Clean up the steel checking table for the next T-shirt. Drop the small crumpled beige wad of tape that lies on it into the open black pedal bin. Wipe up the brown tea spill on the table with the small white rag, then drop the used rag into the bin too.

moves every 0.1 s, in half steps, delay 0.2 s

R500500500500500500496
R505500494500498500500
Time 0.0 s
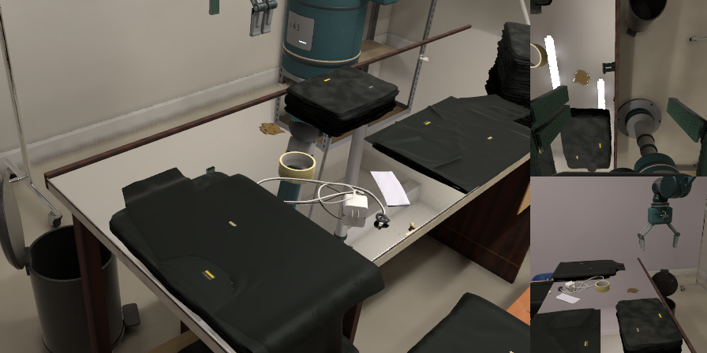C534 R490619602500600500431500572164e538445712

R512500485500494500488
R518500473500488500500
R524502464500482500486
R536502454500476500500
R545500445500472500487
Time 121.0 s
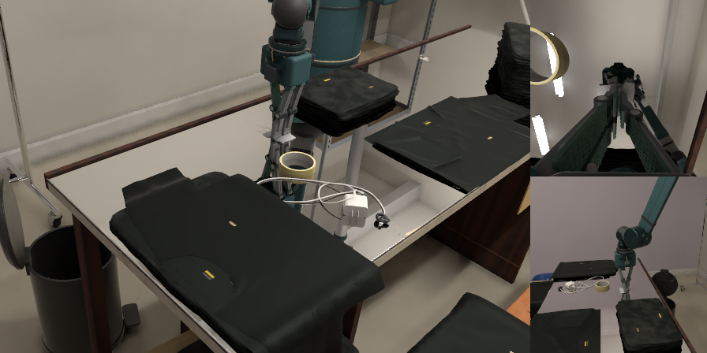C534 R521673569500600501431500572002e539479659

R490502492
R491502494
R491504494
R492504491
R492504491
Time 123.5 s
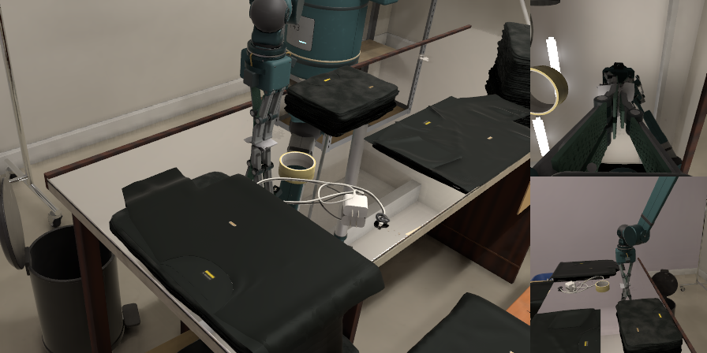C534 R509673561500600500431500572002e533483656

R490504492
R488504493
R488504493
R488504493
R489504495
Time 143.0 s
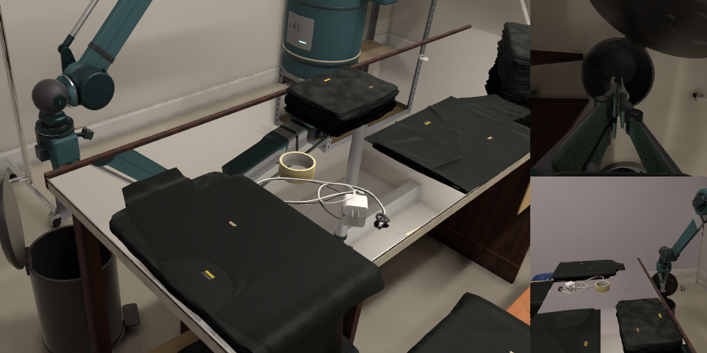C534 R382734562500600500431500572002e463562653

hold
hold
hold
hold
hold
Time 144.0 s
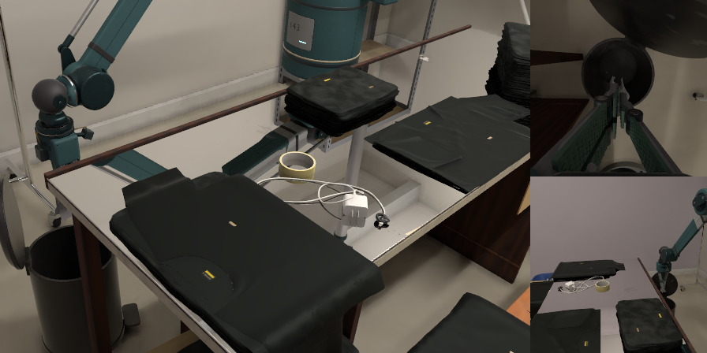C534 R382734562500600500431500572002e463562653

hold
hold
hold
hold
hold
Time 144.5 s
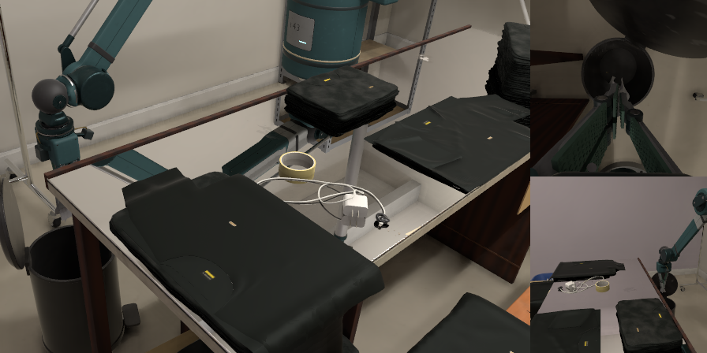C534 R382734562500600500431500572002e463562653

hold
hold
hold
hold
hold
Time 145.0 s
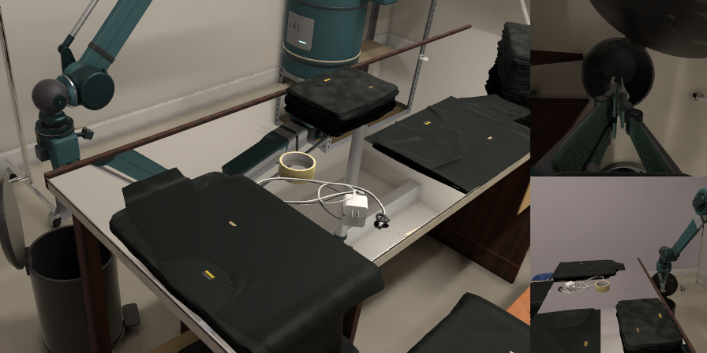C534 R382734562500600500431500572002e463562653

hold
hold
hold
hold
hold
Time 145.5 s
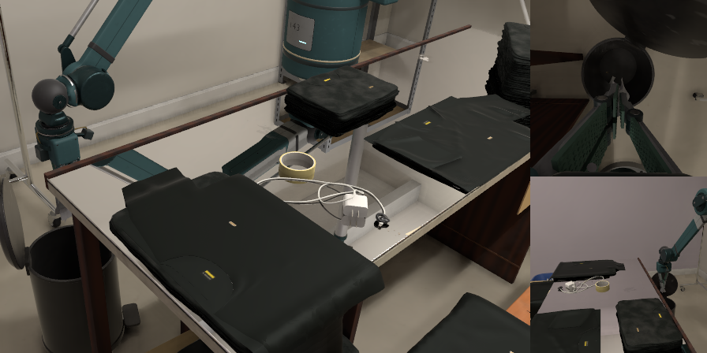C534 R382734562500600500431500572002e463562653

hold
hold
hold
hold
hold
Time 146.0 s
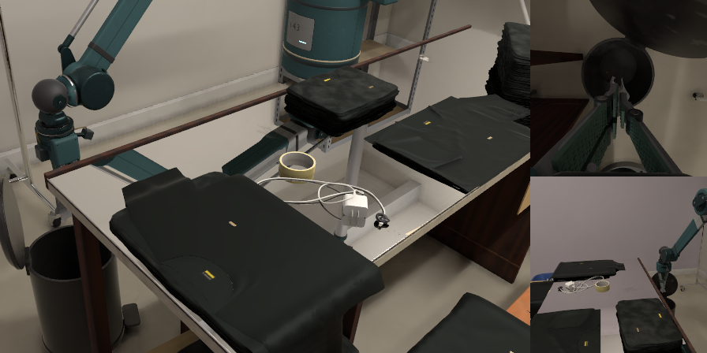C534 R382734562500600500431500572002e463562653

hold
hold
hold
hold
hold
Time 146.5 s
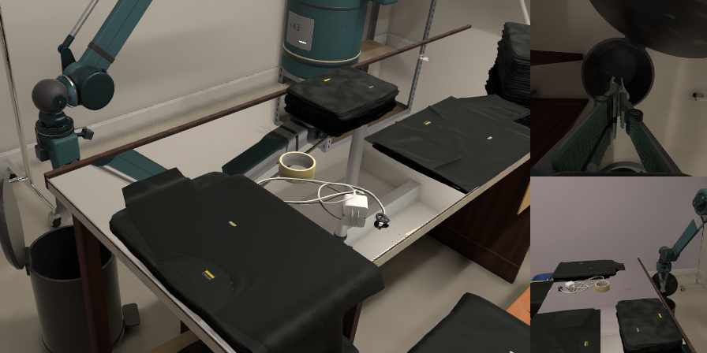C534 R382734562500600500431500572002e463562653

hold
hold
hold
hold
hold
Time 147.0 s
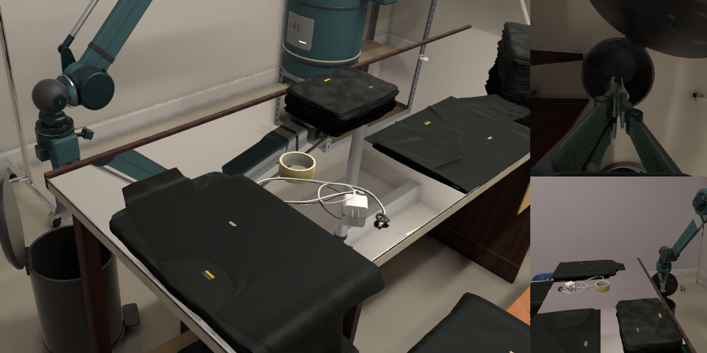C534 R382734562500600500431500572002e463562653

hold
hold
hold
hold
hold
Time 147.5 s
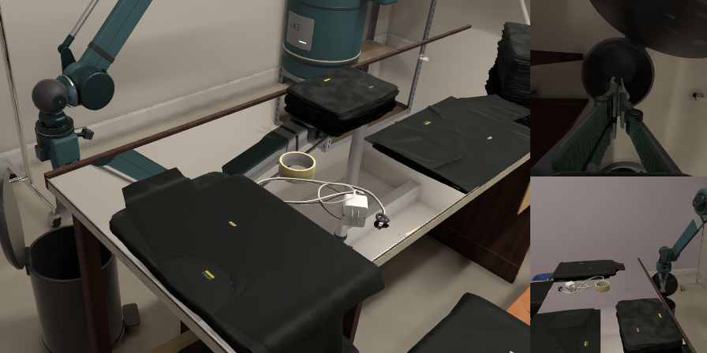C534 R382734562500600500431500572002e463562653

hold
hold
hold
hold
hold
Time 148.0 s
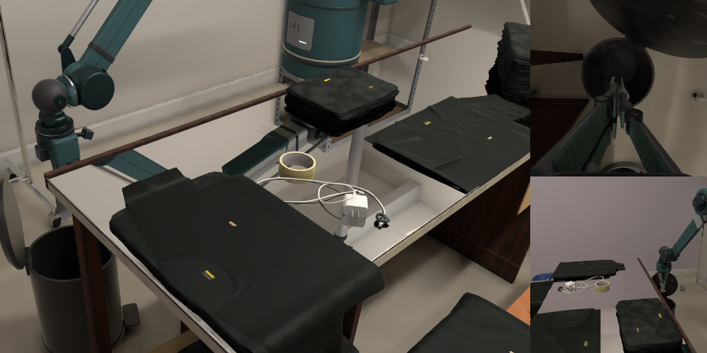C534 R382734562500600500431500572002e463562653

hold
hold
hold
hold
hold
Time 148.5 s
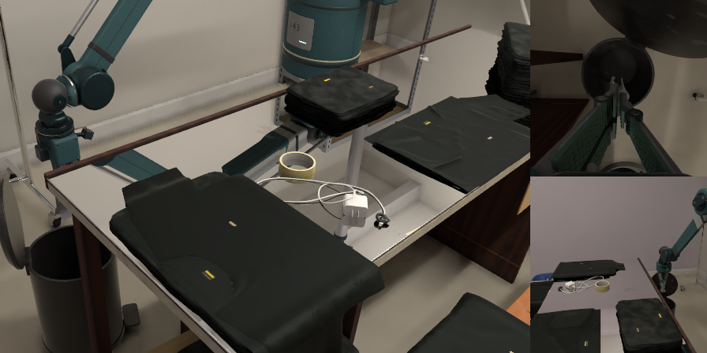C534 R382734562500600500431500572002e463562653

hold
hold
hold
hold
hold
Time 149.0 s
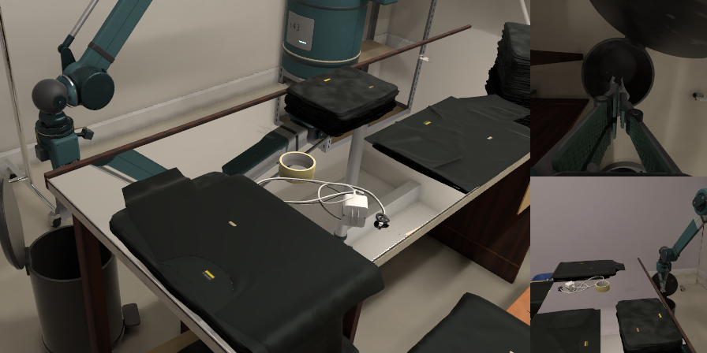C534 R382734562500600500431500572002e463562653

hold
hold
hold
hold
hold
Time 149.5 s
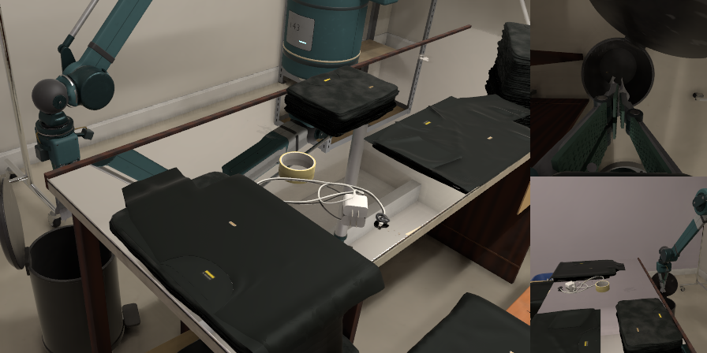C534 R382734562500600500431500572002e463562653

hold
hold
hold
hold
hold
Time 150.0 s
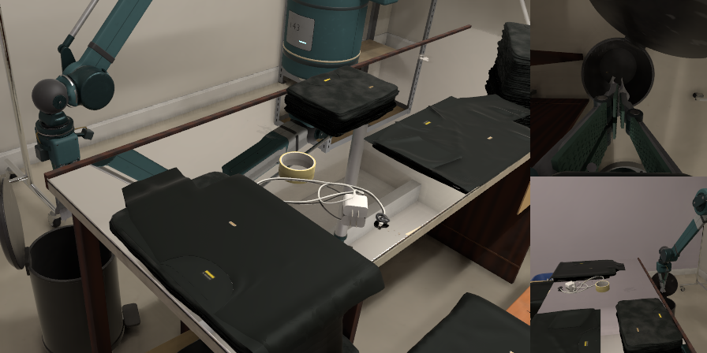C534 R382734562500600500431500572002e463562653

hold
hold
hold
hold
hold
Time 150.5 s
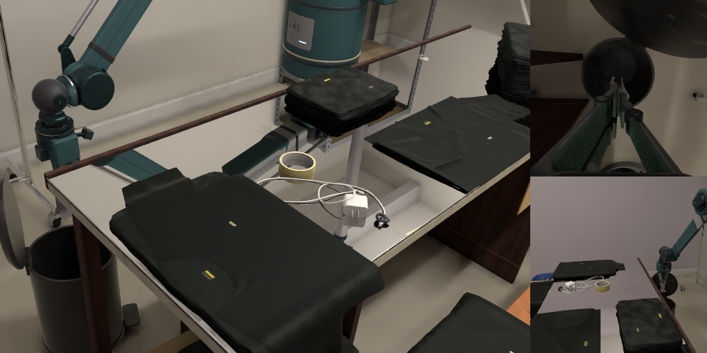C534 R382734562500600500431500572002e463562653

hold
hold
hold
hold
hold
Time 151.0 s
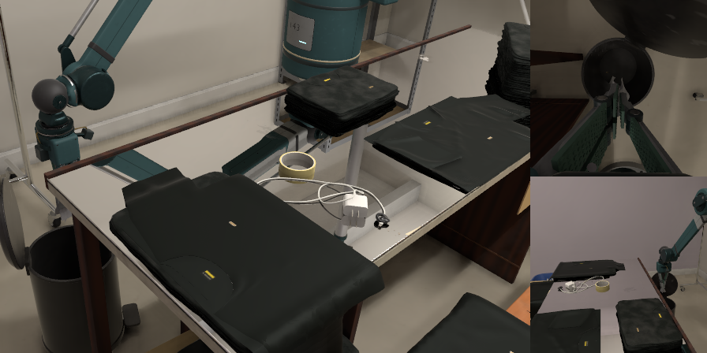C534 R382734562500600500431500572002e463562653

hold
hold
hold
hold
hold
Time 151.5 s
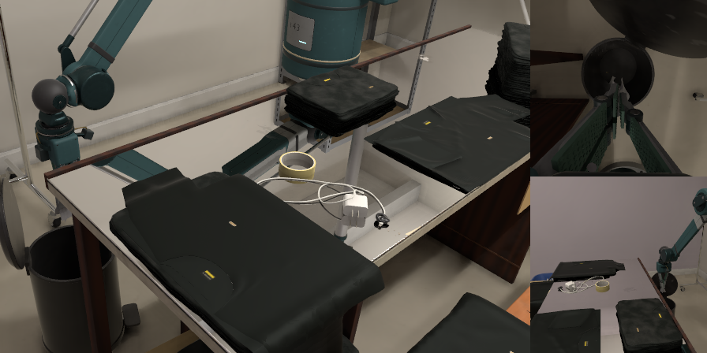C534 R382734562500600500431500572002e463562653

hold
hold
hold
hold
hold
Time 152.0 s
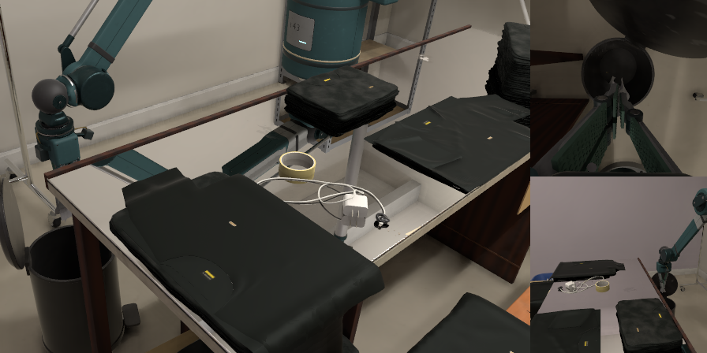C534 R382734562500600500431500572002e463562653

hold
hold
hold
hold
hold
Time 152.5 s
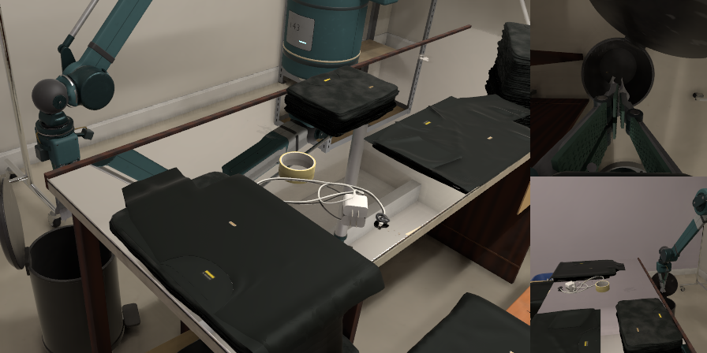C534 R382734562500600500431500572002e463562653

hold
hold
hold
hold
hold
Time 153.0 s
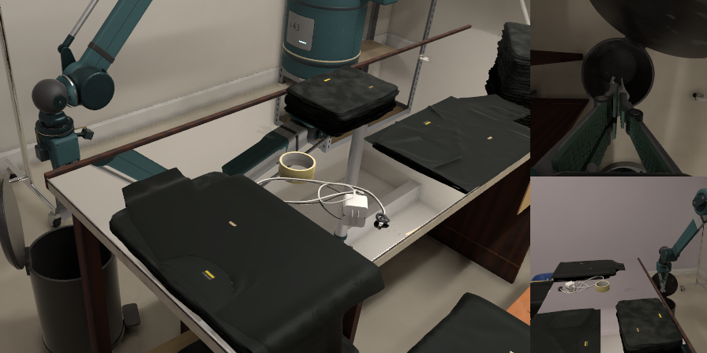C534 R382734562500600500431500572002e463562653

hold
hold
hold
hold
hold
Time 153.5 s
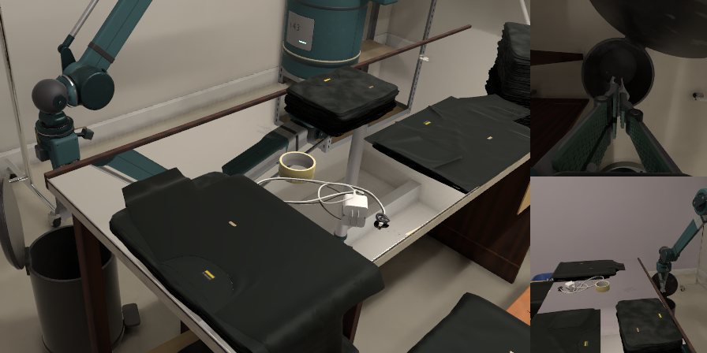C534 R382734562500600500431500572002e463562653

hold
hold
hold
hold
hold
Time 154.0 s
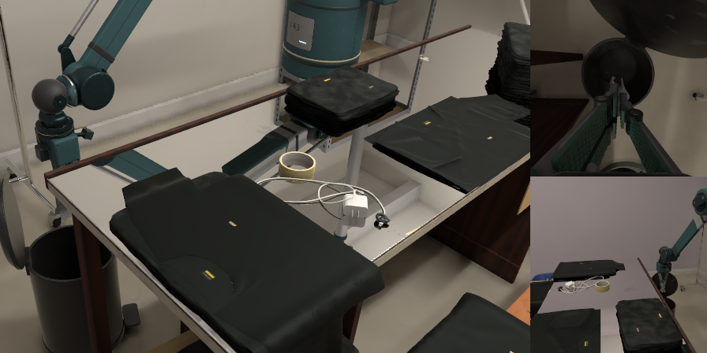C534 R382734562500600500431500572002e463562653

hold
hold
hold
hold
hold
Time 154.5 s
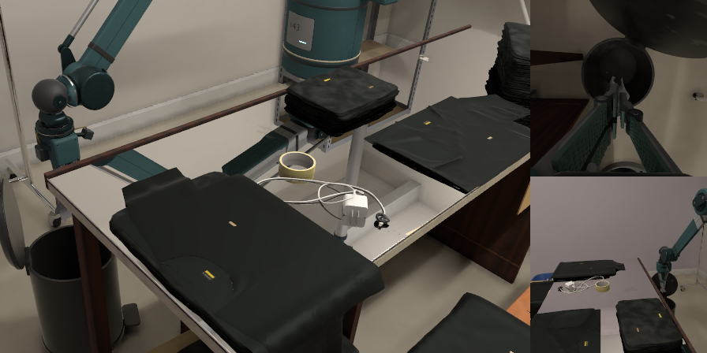C534 R382734562500600500431500572002e463562653

hold
hold
hold
hold
hold
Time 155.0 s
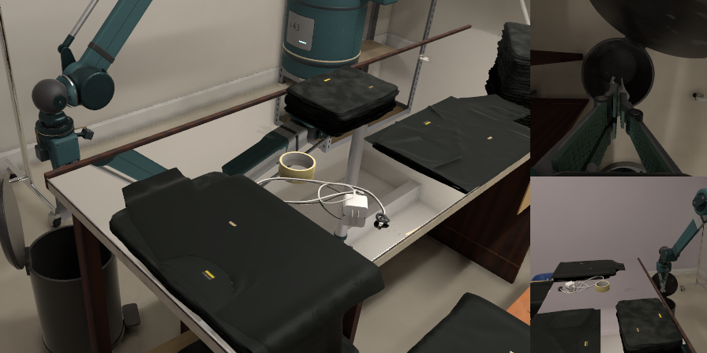C534 R382734562500600500431500572002e463562653

hold
hold
hold
hold
hold
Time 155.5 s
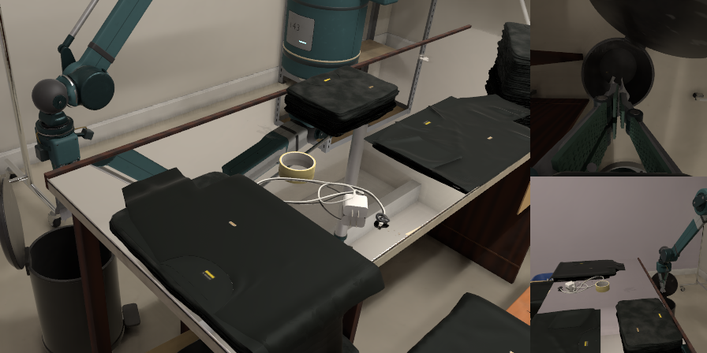C534 R382734562500600500431500572002e463562653

hold
hold
hold
hold
hold
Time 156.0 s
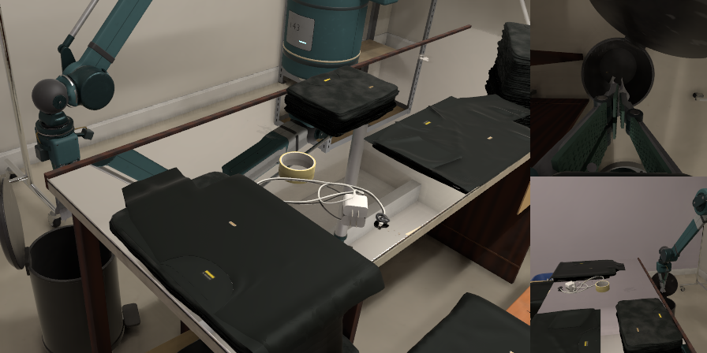C534 R382734562500600500431500572002e463562653

hold
hold
hold
hold
hold
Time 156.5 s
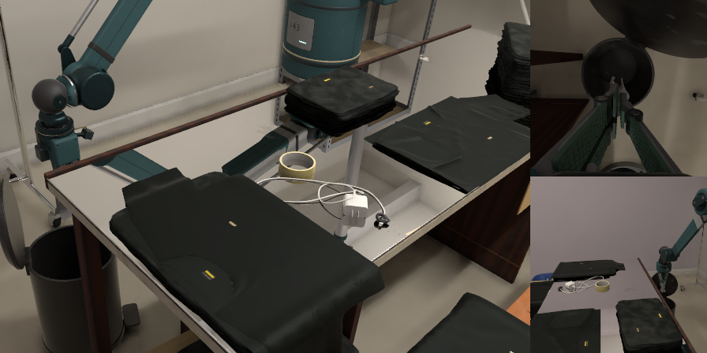C534 R382734562500600500431500572002e463562653

hold
hold
hold
hold
hold
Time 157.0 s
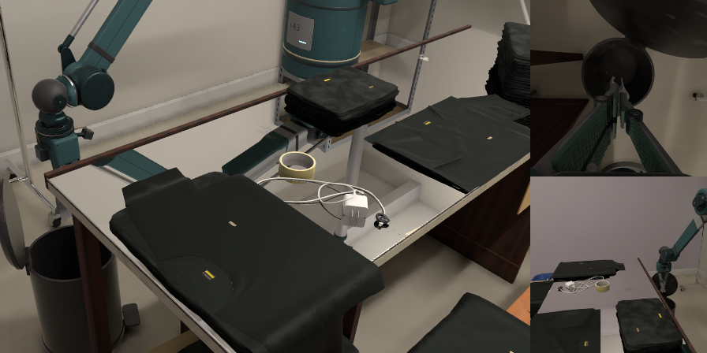C534 R382734562500600500431500572002e463562653

hold
hold
hold
hold
hold
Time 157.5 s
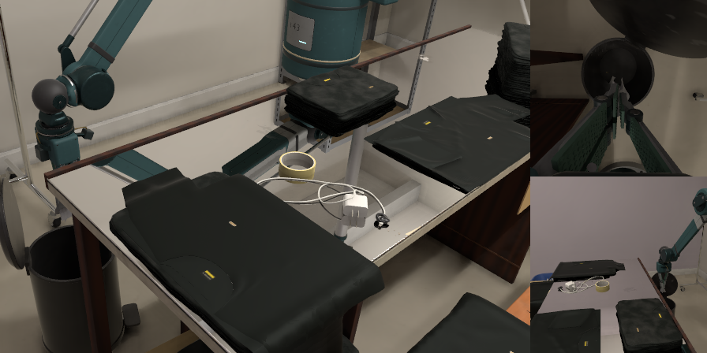C534 R382734562500600500431500572002e463562653

hold
hold
hold
hold
hold
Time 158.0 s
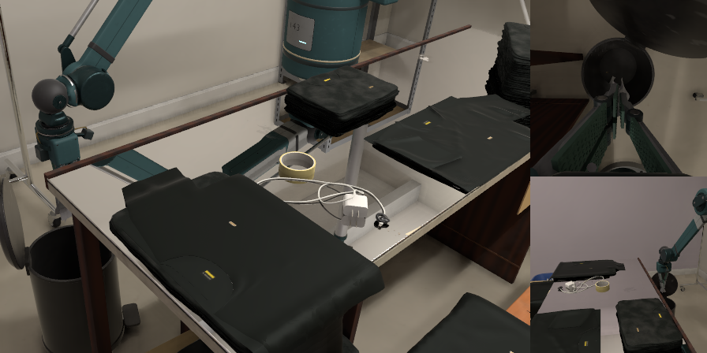C534 R382734562500600500431500572002e463562653

hold
hold
hold
hold
hold
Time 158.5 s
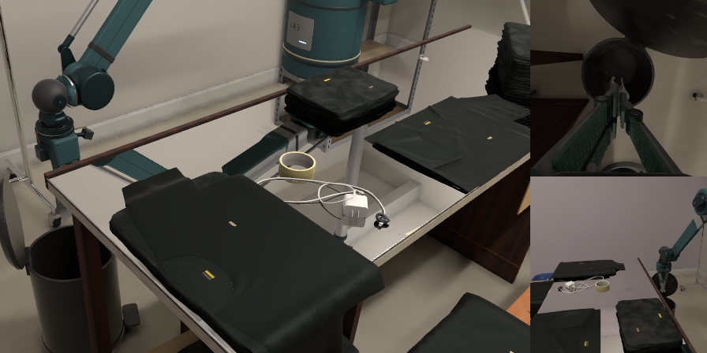C534 R382734562500600500431500572002e463562653

hold
hold
hold
hold
hold
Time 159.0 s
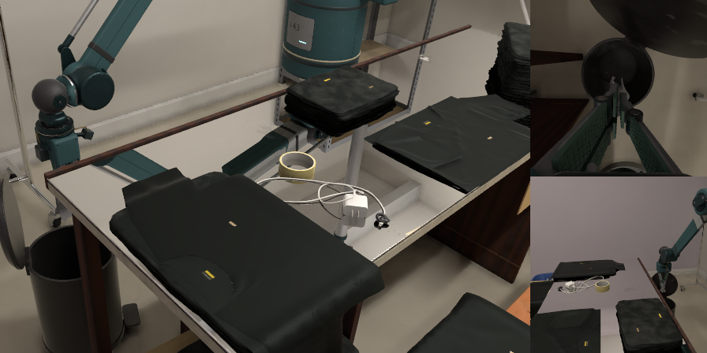C534 R382734562500600500431500572002e463562653

hold
hold
hold
hold
hold
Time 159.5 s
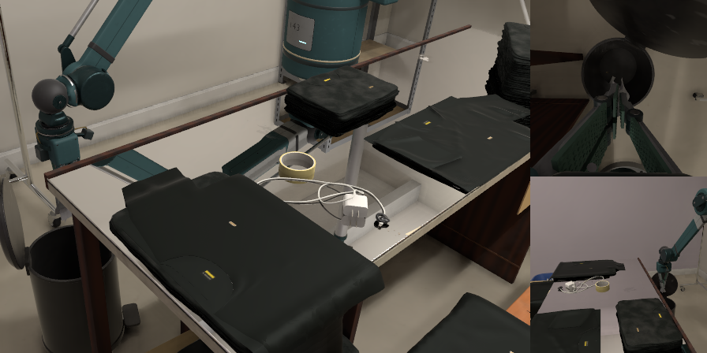C534 R382734562500600500431500572002e463562653

hold
hold
hold
hold
hold
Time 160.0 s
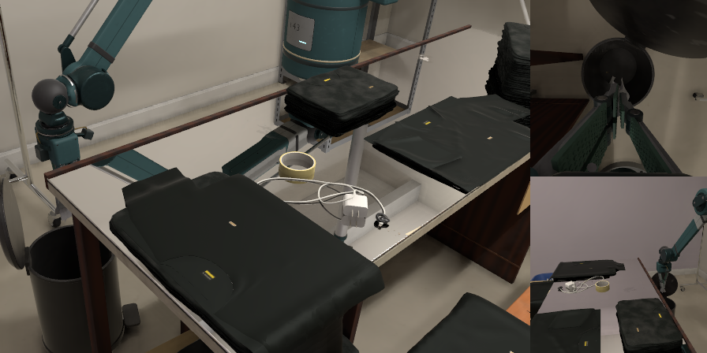C534 R382734562500600500431500572002e463562653

hold
hold
hold
hold
hold
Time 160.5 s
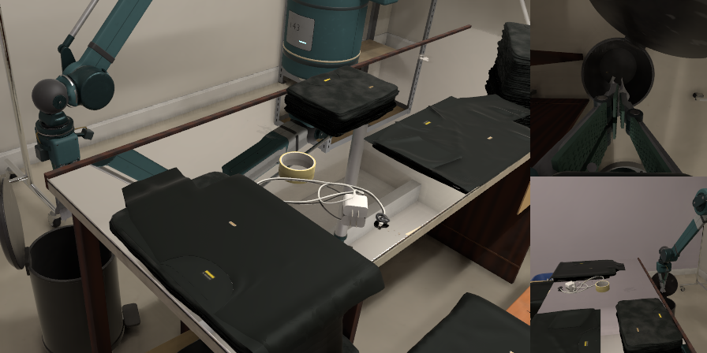C534 R382734562500600500431500572002e463562653

hold
hold
hold
hold
hold
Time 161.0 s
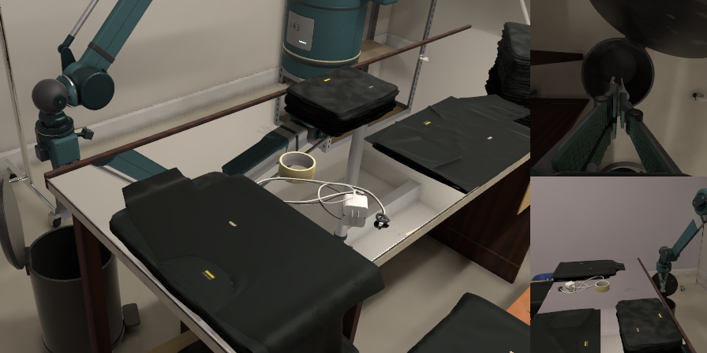C534 R382734562500600500431500572002e463562653

hold
hold
hold
hold
hold
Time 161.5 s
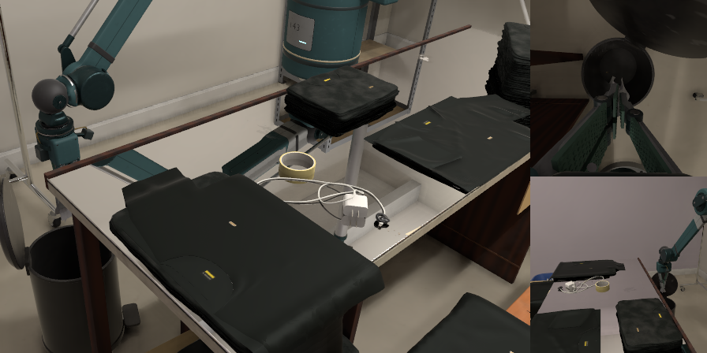C534 R382734562500600500431500572002e463562653

hold
hold
hold
hold
hold
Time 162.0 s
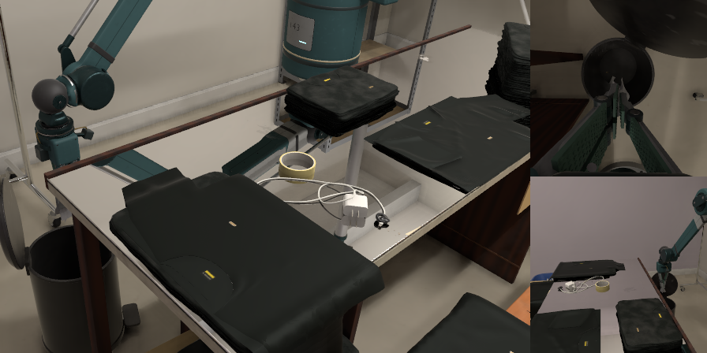C534 R382734562500600500431500572002e463562653

hold
hold
hold
hold
hold
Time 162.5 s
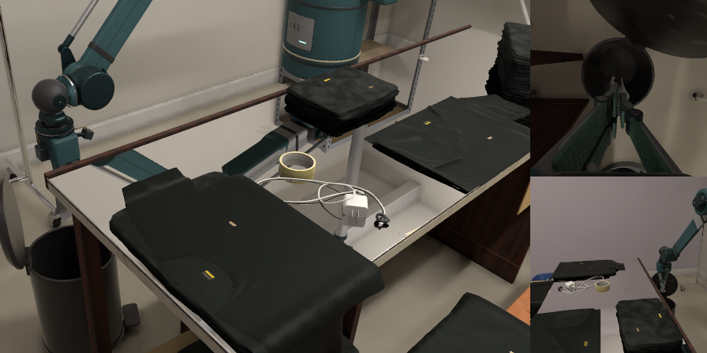C534 R382734562500600500431500572002e463562653

hold
hold
hold
hold
hold
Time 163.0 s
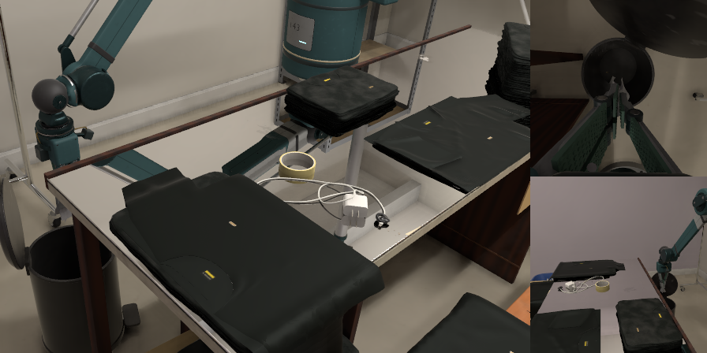C534 R382734562500600500431500572002e463562653

hold
hold
hold
hold
hold
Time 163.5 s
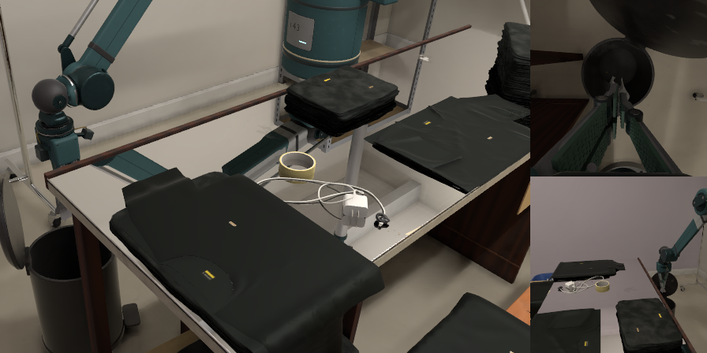C534 R382734562500600500431500572002e463562653

hold
hold
hold
hold
hold
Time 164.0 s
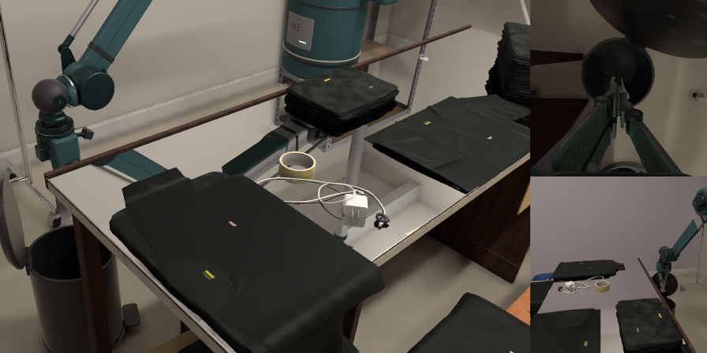C534 R382734562500600500431500572002e463562653

hold
hold
hold
hold
hold
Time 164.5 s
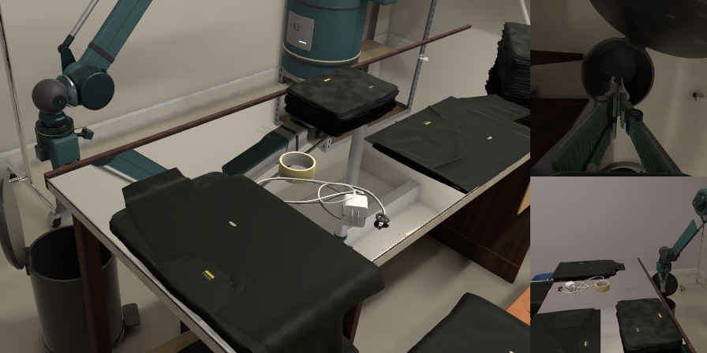C534 R382734562500600500431500572002e463562653

hold
hold
hold
hold
hold
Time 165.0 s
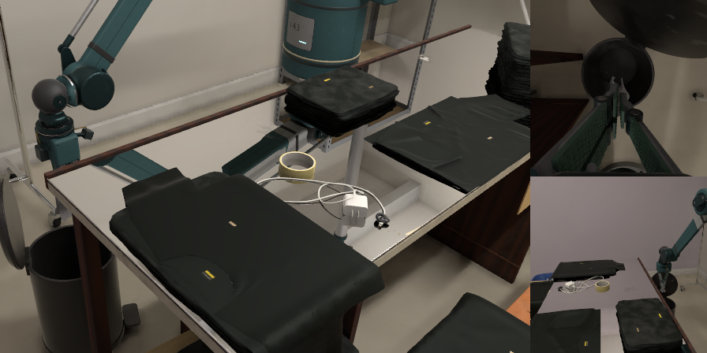C534 R382734562500600500431500572002e463562653

hold
hold
hold
hold
hold
